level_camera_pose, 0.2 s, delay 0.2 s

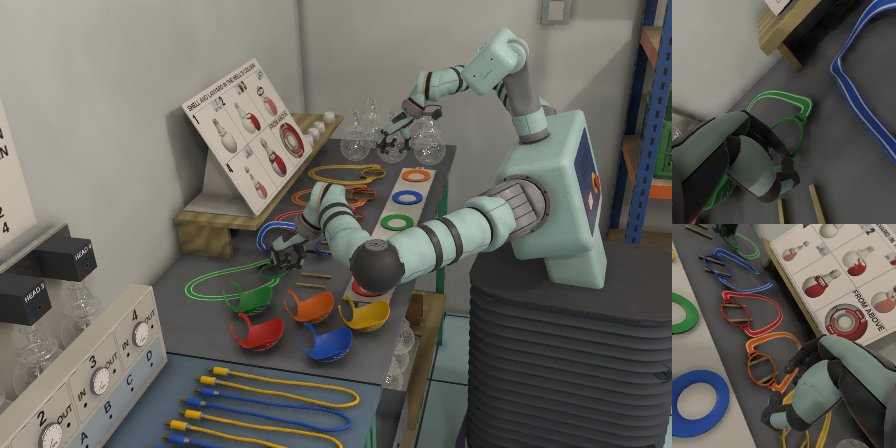R 126 673 1665, -1 100 0, -99 -1 -16, 15, tips 14 20 90, 14 59 91, 6 36 62. L -142 778 1258, 0 100 0, 100 0 -1, 0, tips 15 -32 90, 16 -43 91, 6 -37 53. Base. Camera 1596, -2 47 88, 100 5 0
R532668666499600500401499484015t500500500i500500500m500500500 L464694564500600500600500499000t500500500i500500500m500500500 B500500500

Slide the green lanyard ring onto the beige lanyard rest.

R532668666499600500401499484016 L472694560500600500598500478000t501495498i501505497
